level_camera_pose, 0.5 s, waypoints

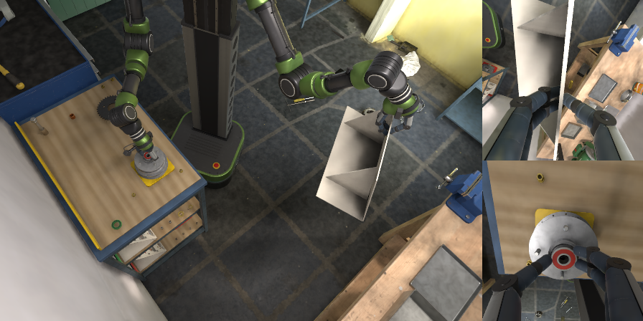R -304 1198 609, -1 100 0, -77 -1 63, 32, tips 0 -24 145, 12 24 146, -12 25 146. L 520 797 522, 21 97 -9, 89 -23 -39, 0, tips 0 6 145, 12 -8 146, -12 -8 146. Base. Camera 2176, 6 89 45, 100 -7 0
R424800402499600500423499563032t500500500i500500500m500500500 L630699380521597491589477461000t500500500i500500500m500500500 B500500500

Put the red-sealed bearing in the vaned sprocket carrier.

R424800402499600500423499563040t500495500i500504500m500505500 Lt500478487i500520489m500522488
